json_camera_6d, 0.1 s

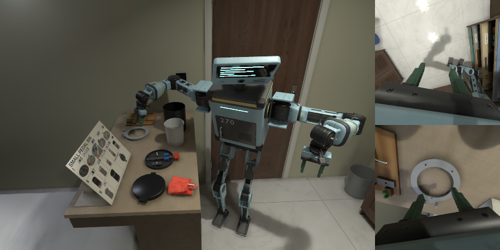R -357 -18 1628, -21 86 47, 51 51 -69, 67. L 579 222 1034, 4 87 50, -87 -22 45, 60. Base. Camera 1773, -5 -87 -50
{"right": {"position": [-0.357, -0.018, 1.628], "rotation": [0.834, -0.095, 0.543, 0.510, 0.508, -0.694], "gripper": 0.067}, "left": {"position": [0.579, 0.222, 1.034], "rotation": [-0.500, 0.449, -0.740, -0.865, -0.221, 0.450], "gripper": 0.060}, "base": [0.000, 0.000, 0.000]}

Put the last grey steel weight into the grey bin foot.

{"right": {"position": [-0.384, -0.047, 1.682], "rotation": [0.904, 0.033, 0.426, 0.344, 0.537, -0.771], "gripper": 0.067}, "left": {"position": [0.579, 0.222, 1.034], "rotation": [-0.500, 0.450, -0.740, -0.865, -0.221, 0.451], "gripper": 0.060}, "base": [0.000, 0.000, 0.000]}
